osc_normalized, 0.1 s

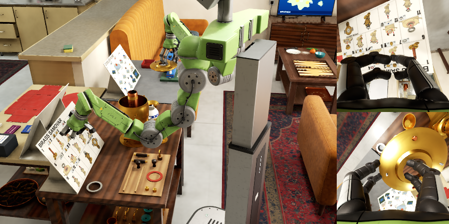R 552 -394 345, 2 6 -100, 35 93 7, 54, tips 18 -34 146, 18 35 147, -18 35 146, -18 -34 146. L 607 418 253, 52 2 -85, -4 100 0, 0, tips 0 0 147, 18 -11 108, -18 -11 109, -18 11 109. Base. Camera -454 1331 1111, 45 -75 -49, -86 -50 -2

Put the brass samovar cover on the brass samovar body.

[0.061, 0.123, 0.022, -0.001, -0.001, 0.061, 0.38, 0.000, 0.000, 0.000, 0.000, 0.000, 0.000, 0.000, 0.000, 0.000, 0.000, 0.000, 0.000, 0.000, 0.000, 0.000, 0.000, 0.000, 0.000, 1.00, 0.000, 0.000, 0.000, 0.000, 0.000, 0.000, 0.000, 0.000, 0.000, 0.000, 0.000, 0.000, 0.000, 0.000, 0.000]
